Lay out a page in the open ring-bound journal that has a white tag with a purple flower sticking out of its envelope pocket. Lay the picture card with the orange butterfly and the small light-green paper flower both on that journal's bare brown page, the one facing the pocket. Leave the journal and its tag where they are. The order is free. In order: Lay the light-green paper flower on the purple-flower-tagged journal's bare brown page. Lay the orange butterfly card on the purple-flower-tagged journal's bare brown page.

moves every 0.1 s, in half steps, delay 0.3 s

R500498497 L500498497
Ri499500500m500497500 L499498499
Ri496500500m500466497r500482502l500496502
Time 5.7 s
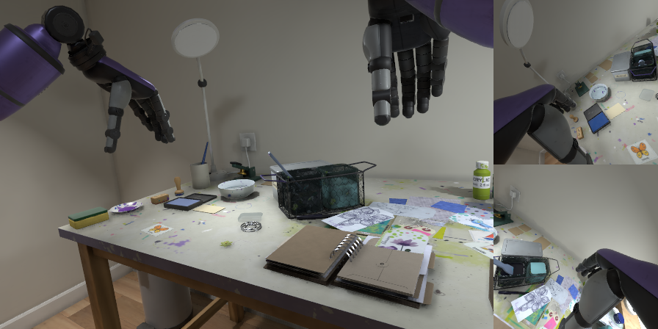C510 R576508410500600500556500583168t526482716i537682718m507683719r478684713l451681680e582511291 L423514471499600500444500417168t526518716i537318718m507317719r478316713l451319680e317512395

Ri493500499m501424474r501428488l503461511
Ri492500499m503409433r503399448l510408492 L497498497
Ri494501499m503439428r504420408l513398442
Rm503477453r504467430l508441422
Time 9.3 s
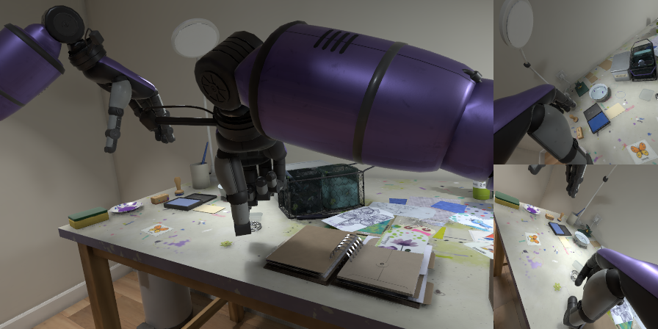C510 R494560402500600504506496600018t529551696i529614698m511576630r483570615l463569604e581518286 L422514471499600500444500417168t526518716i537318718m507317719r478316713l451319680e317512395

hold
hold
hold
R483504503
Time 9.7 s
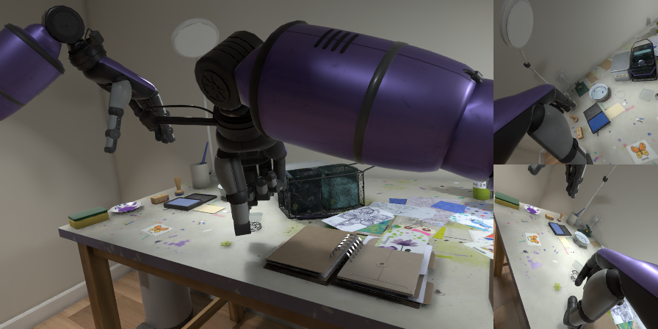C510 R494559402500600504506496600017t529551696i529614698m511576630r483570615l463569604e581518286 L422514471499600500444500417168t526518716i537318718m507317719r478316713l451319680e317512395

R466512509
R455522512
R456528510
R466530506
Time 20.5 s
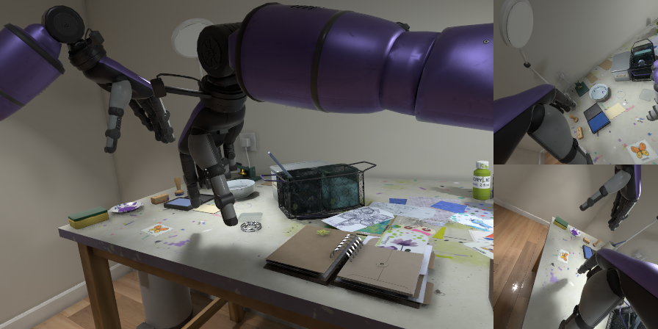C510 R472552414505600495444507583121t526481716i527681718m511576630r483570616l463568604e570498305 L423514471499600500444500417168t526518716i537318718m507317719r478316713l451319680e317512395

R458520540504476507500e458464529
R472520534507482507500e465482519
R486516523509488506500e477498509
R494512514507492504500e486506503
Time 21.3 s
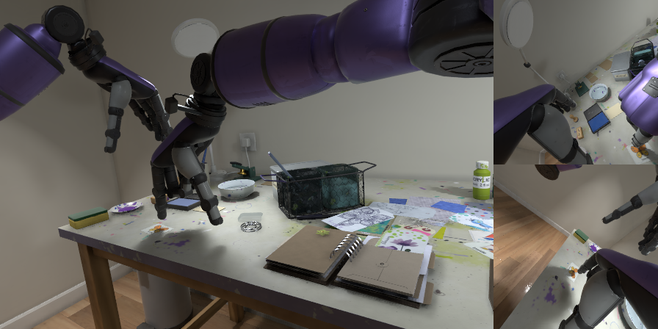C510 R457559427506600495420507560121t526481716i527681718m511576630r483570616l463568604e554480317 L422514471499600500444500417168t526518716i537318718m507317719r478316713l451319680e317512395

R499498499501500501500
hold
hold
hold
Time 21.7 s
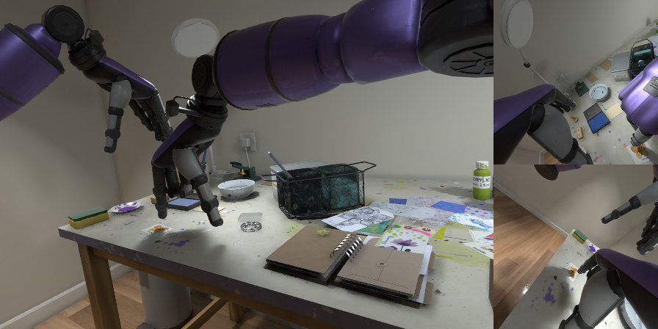C510 R458559427504600497421505561121t526481716i527681718m511576630r483570616l463568604e556480317 L422514471499600500444500417168t526518716i537318718m507317719r478316713l451319680e317512395

R499498496
R499498496
hold
hold
hold
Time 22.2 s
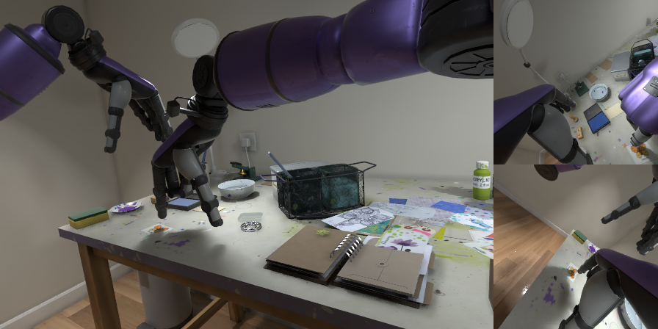C510 R457559428504600497421505561121t526481716i527681718m511576630r483570616l463568604e556480317 L422514471499600500444500417168t526518716i537318718m507317719r478316713l451319680e317512395

hold
hold
hold
hold
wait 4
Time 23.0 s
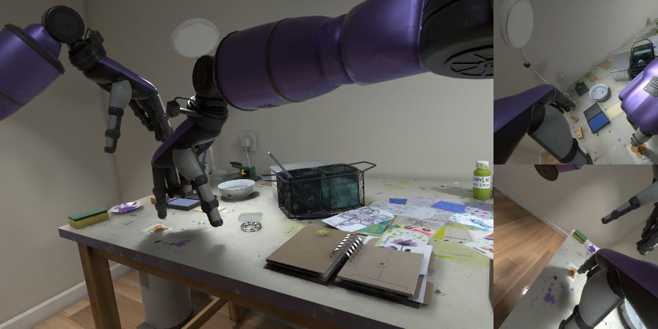C510 R457560427504600497421505561121t526481716i527681718m511576630r483570616l463568604e556481317 L422514471499600500444500417168t526518716i537318718m507317719r478316713l451319680e317512395

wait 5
R497512494
R494526492
R494532492
R497526494
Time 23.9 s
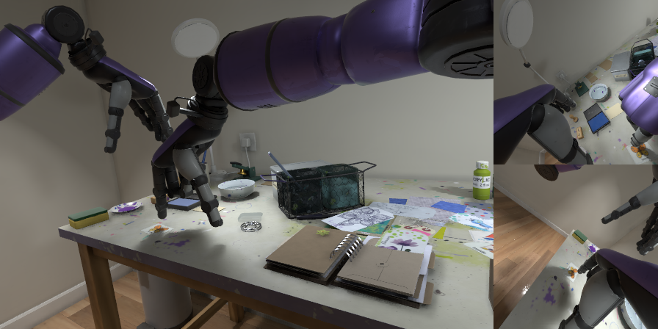C510 R457560427504600497421505561121t526481716i527681718m511576630r483570616l463568604e556481317 L422514471499600500444500417168t526518716i537318718m507317719r478316713l451319680e317512395

R499514496
R500508492499502499500
R489506480499510499500i500502499
R479506468499518496500
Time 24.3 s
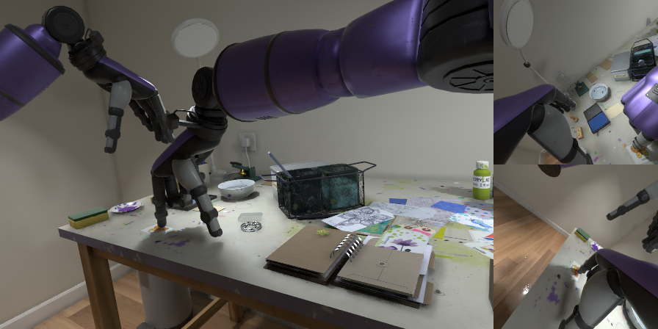C510 R456565427504600497421505561121t526481716i526681718m511576630r483570616l463568604e555484316 L422514471499600500444500417168t526518716i537318718m507317719r478316713l451319680e317512395

R467504448499524496500e506498500
R459502434496530496500i502503499e507494499
R450502425496534496500i502504499e499498501
R447502423496534496500
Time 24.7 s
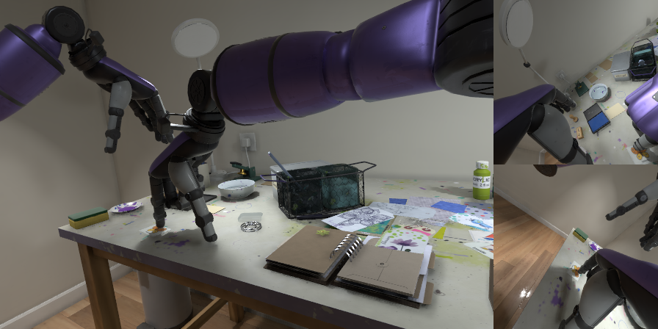C510 R454566423502600498426503567121t526481716i525680718m511576630r483570616l463568604e559485314 L423515471499600500444499417168t526518716i537318718m507317719r478316713l451319680e317512395

R444504425496534496500i501505498
R446504432493532496500i500501499
R454504447493526496500i499500500
R464500462494518494500e463502512
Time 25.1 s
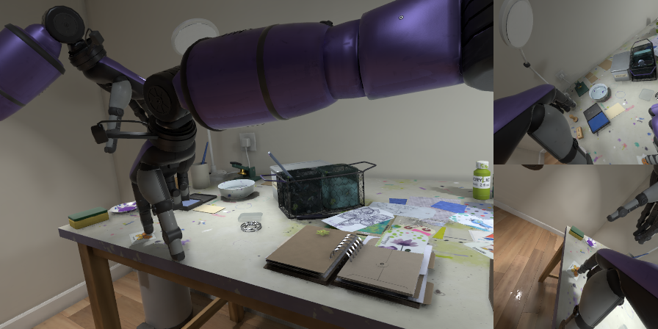C510 R443566407501600498450502587122t526481716i527683717m511576630r483570616l463568604e561486313 L422515471499600500444499417168t526518716i537318718m507317719r478316713l451319680e317512395

R479482479494508494500i500504499e473486513
R490462496e486474511
R497466503i500501500
R500486500i500501500
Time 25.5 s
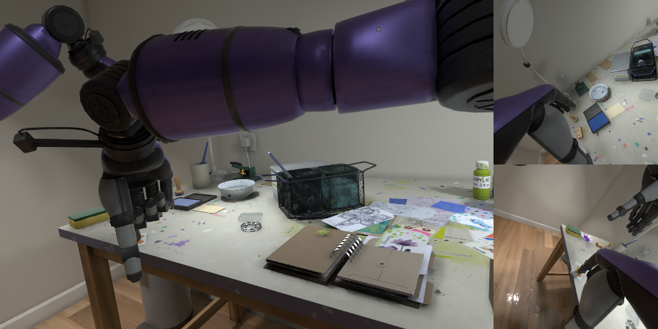C510 R435566397500600498467502595121t526481716i526682718m511576630r483570616l463568604e556488314 L423514471499600500444499417168t526518716i537318718m507317719r478316713l451319680e317512395

hold
hold
hold
hold
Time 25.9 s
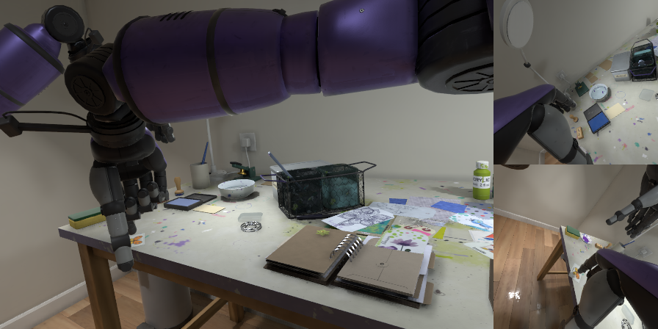C510 R434561397502600495468505595122t526481716i527683717m511576630r483570616l463568604e554484316 L422514471499600500444500417168t526518716i537318718m507317719r478316713l451319680e317512395

hold
hold
hold
hold
hold
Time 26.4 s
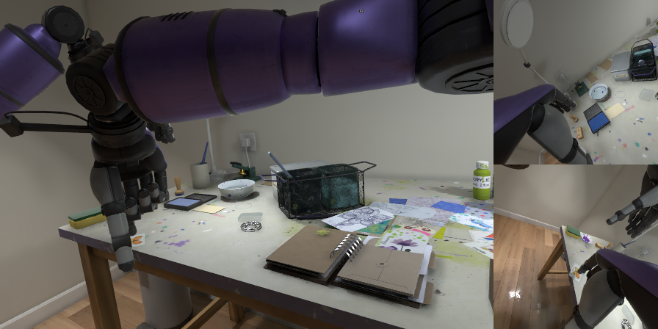C510 R434561397502600495468505594121t526481716i527681718m511576630r483570616l463568604e554484316 L422514471499600500444500417168t526518716i537318718m507317719r478316713l451319680e317512395

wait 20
R503506520
R506516537
R504526527
R499526507
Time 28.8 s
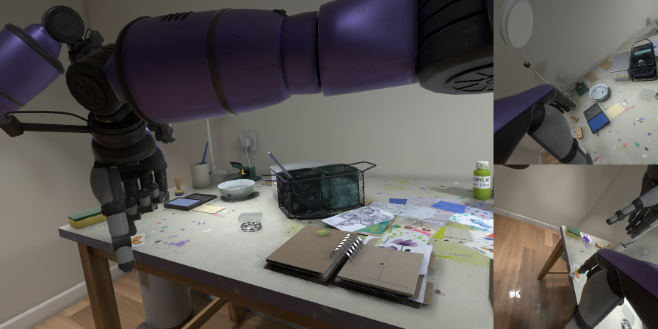C510 R434561397502600495467505594121t526481716i527681718m511576630r483570616l463568604e554484316 L422514471499600500444500417168t526518716i537318718m507317719r478316713l451319680e317512395

R499516496
R500510494
R496506490500500500500
R493504482i500502499
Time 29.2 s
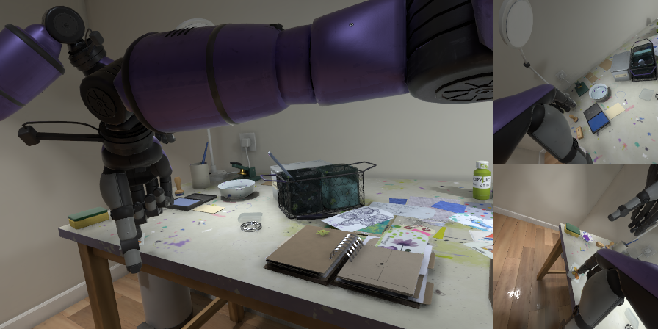C510 R435565402502600495467505594121t526481716i526681718m511576630r483570616l463568604e552486316 L422514470499600500444500417168t526518716i537318718m507317719r478316713l451319680e317512395

R489504477
R486500480e494500503
R490482487i501503499e496486507
R497464497
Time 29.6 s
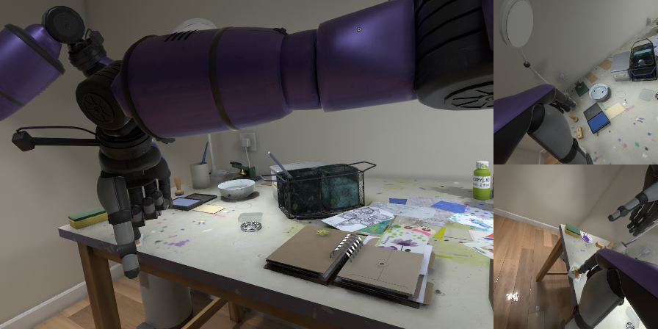C510 R433566400501600497468503595121t526481716i526680718m511576630r483570616l463568604e553488315 L423514471499600500444500417168t526518716i537318718m507317719r478316713l451319680e317512395

R499466501
Ri500504499
hold
hold
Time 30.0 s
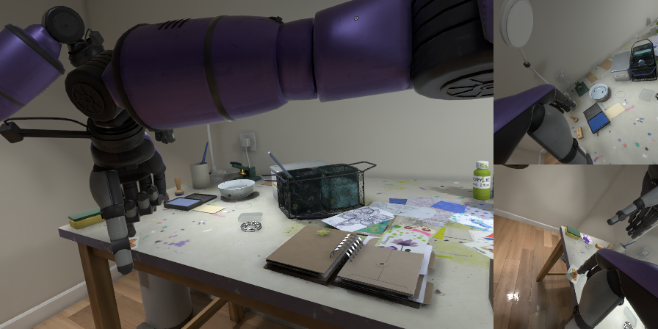C510 R432560399501600496468504595120t526481716i527679719m511576630r483570616l463568604e553484317 L423514471500600500444500417168t526518716i537318718m507317719r478316713l451319680e317512395

hold
hold
hold
hold
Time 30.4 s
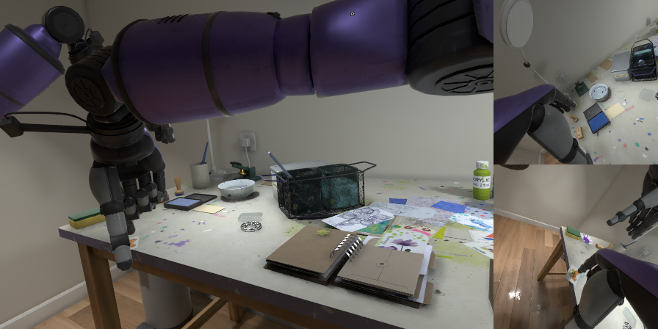C510 R432561399502600495467505594122t526481716i527682717m511576630r483570616l463568604e552484317 L423514471499600500444500417168t526518716i537318718m507317719r478316713l451319680e317512395

hold
hold
hold
hold
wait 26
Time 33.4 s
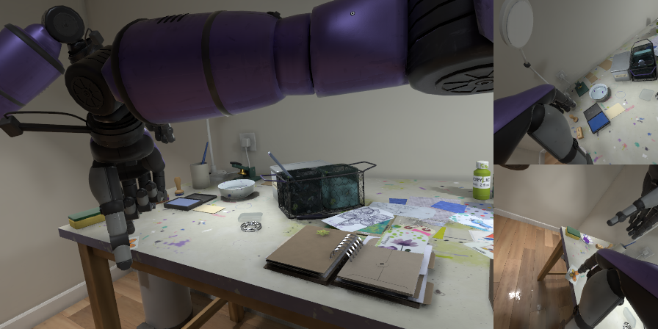C510 R432561399502600495467505594122t526481716i527683717m511576630r483570616l463568604e552484317 L422514471499600500444500417168t526518716i537318718m507317719r478316713l451319680e317512395

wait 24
R484502502513502504500t500508502i499491502
R469506506527502510500t500517502i499483502
R460514503534502511500t500517501i500484501e508576472
R462518505535504512500t500511500i500489500e503608458
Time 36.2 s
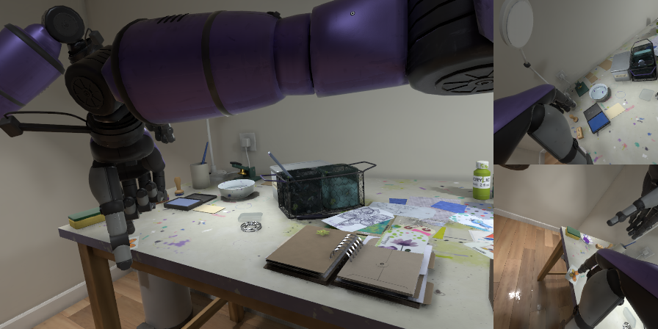C510 R431561399500600499468501595118t526483716i527679718m511576630r483570616l463568604e552485317 L422514471499600500444500417168t526518716i537318718m507317719r478316713l451319680e317512395

R465524504534504514500t500510500i500488500e497624446
R470528504534502514500t500513500i500488500e494630435
R476528502535502512500t500511500i500488500e494632424
R483528497535504512500t500510500i500488500e494630415
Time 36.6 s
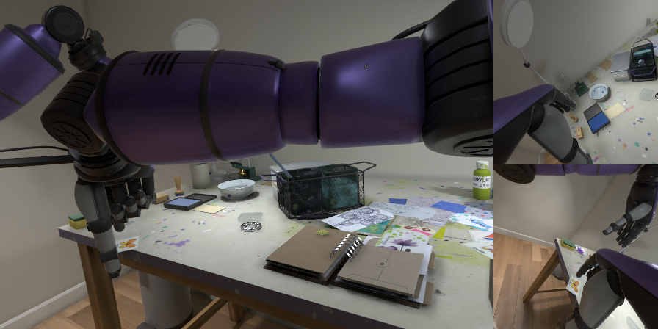C510 R423563403493598521471478593091t527501718i526661719m511576630r483570616l463568604e553498312 L422514471499600500444500417168t526518716i537318718m507317719r478316713l451319680e317512395

R493524496537504514500t500510500i500488500e499614412
R501520499535504515500t500509500i500488500e501608405
R506516503535504515500t500509500i500488500e492606397
R507518504535504515500t500509500i500488500e485594401
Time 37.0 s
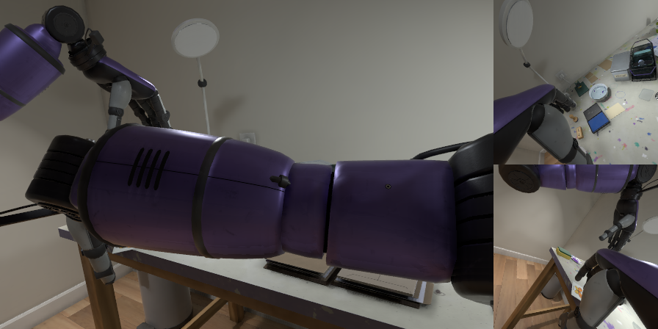C510 R419568405485589544476454585067t527516718i526644719m511576630r483570616l463568604e550524298 L422514471499600500444499417168t526518716i537318718m507317719r478316713l451319680e317512395

R506512511535504515500t500510500i500488500e482576415
R509506517535504515500t500510500i500488500e474564427
R506496517535504515500t500510500i500487500e470552437
R504490510535504515500t500511500i500494500e476534456
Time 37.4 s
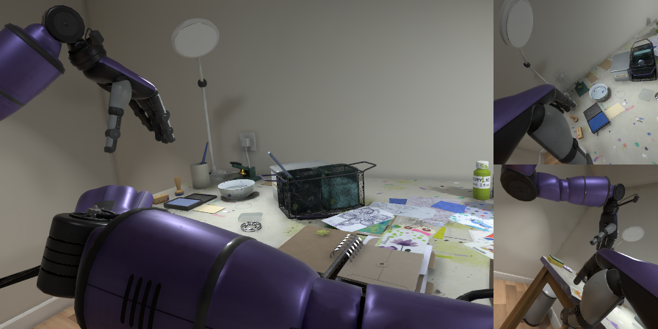C510 R420569408477571567485430570045t527530718i527626720m511576630r483570616l463568604e547549274 L422514471499600500444499417168t526518716i537318718m507317719r478316713l451319680e317512395

R504482499534504517500t500512500i500495500e480522469
R504478490533502515500t500504499i500494499r500500499
R500484492521502510500t501513497i502482496m500500496r500501496l501501497
R499496496t500502499i500498499m500501500r500501500l501500500
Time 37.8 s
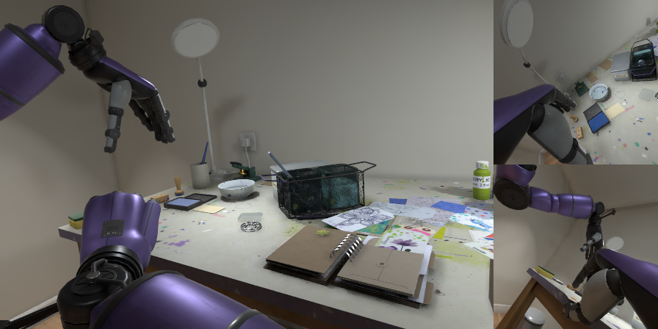C510 R421565412472549582495414550025t527544718i527616720m511576630r483570616l463568604e543557264 L422514471499600500444500417168t526518716i537318718m507317719r478316713l451319680e317512395

Rt500512498i500493498m500500498r500500498l501500499
Rt499497502i498509502m500500502r500500502l500499502
Rt500501500i500499500m500499500r500499500l500500501
Rt499497502i499503502m500500502r500500502l500500502
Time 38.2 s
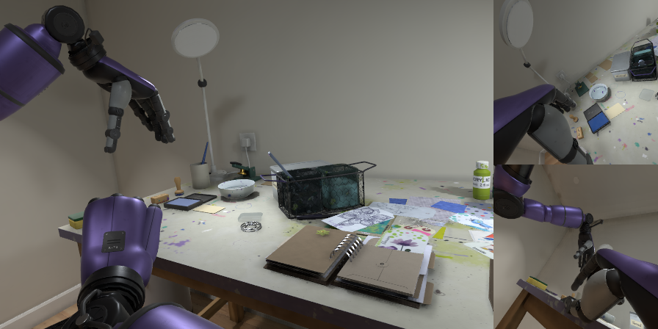C510 R421563412470540587499409542012t527553716i528606718m511576629r483571614l463569603e541558262 L422514471499600500444500417168t526518716i537318718m507317719r478316713l451319680e317512395

Rt500503501i500499501
Rt500503501i500498501
Rt500506500i500495500
Rt500506500i500495500
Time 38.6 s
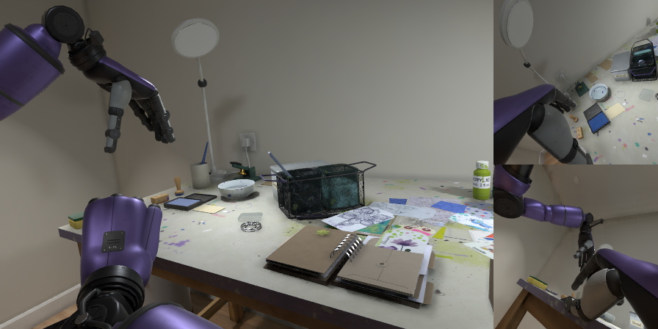C510 R421563412470540587499409542013t526552718i527608719m511576629r483570616l462568604e541558262 L422514471499600500444500417168t526518716i537318718m507317719r478316713l451319680e317512395

Rt500506500i501495500
Rt500505500i501495500
R499498499t500505500i501495500
Rt499505500i500495500
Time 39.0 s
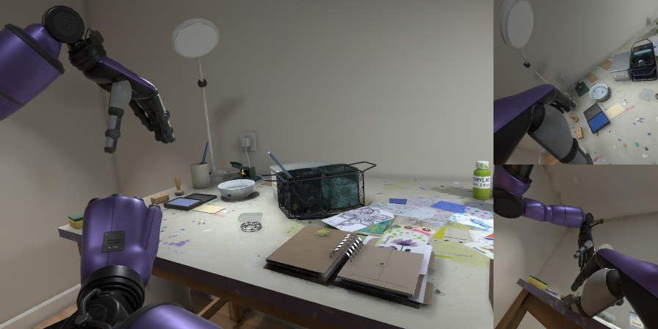C510 R421563412470540587499409542004t527560718i528603720m511576630r483570616l462568605e541558262 L422514471499600500444500417168t526518716i537318718m507317719r478316713l451319680e317512395

Rt499505500i500495500
Rt500505500i501494500
Rt500506500i501494500
Rt500506500i501494499
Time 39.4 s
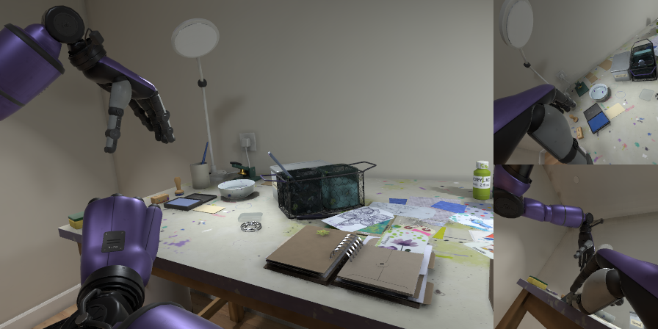C510 R421563412470540587499409542000t526566718i528596720m511576630r483570616l462568605e541558262 L422514471499600500444500417168t526518716i537318718m507317719r478316713l451319680e317512395

Rt500508499
Rt501507498i501493498m500500499r500500499l501500499
Rt501511496i502488496m500500496r500501495l501501496
R500494497t501514495i502485495m500499494r500500495l501501495
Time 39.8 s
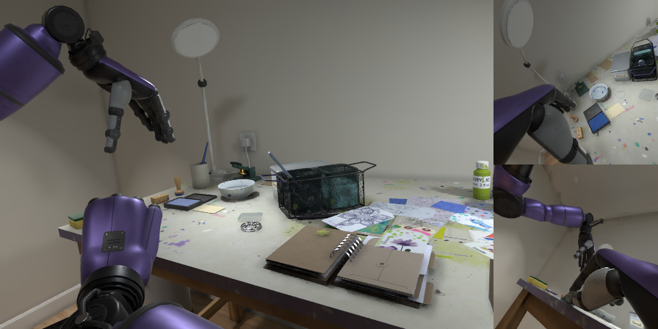C510 R421563412470540587499409542000t526568719i529594721m511576630r483570616l462568605e541558262 L422514471499600500444500417168t526518716i537318718m507317719r478316713l451319680e317512395

R500484497m500499494r500500495l501501496
R503474497i502486496m500500494r500500495l501501496
R508466497m500500494r500501495l501501496
R518462493m500500495r500501495l501501496
R530464490m500500495r499501495l500501496
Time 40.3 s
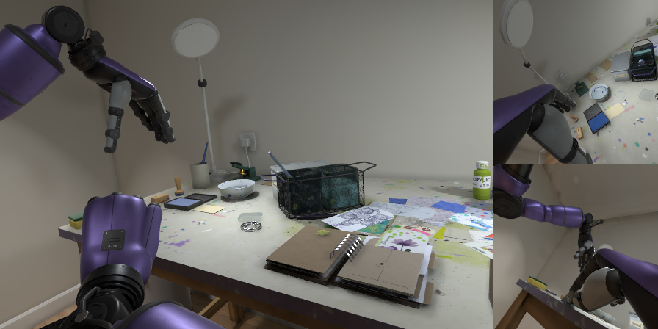C510 R421562411470540587499409542000t526569719i528594721m511575624r483570611l463570600e541558262 L422514471499600500444500417168t526518716i537318718m507317719r478316713l451319680e317512395

R527472490m500500495r499501495l500501496
Rm500501495r499501495l500501496
Rr500502496l500501497
Rm500502497l500501498
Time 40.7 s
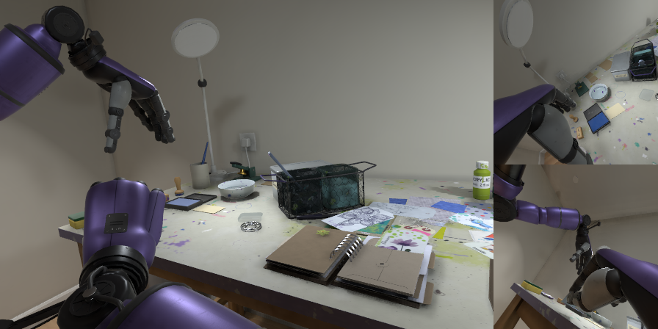C510 R425555410471541586499410543000t526567719i529592720m511576616r483571604l463571594e545558261 L422514471500600500444500417168t526518716i537318718m507317719r478316713l451319680e317512395

Rm500502498r499503498
hold
Rr499502499
hold
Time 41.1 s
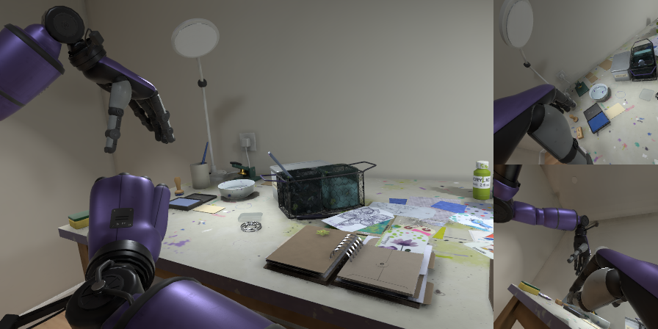C510 R427553410470541586499409542000t526567719i529592720m511577611r483573599l462573590e547557260 L422515471499600500444500417168t526518716i537318718m507317719r478316713l451319680e317512395

hold
hold
hold
hold
hold
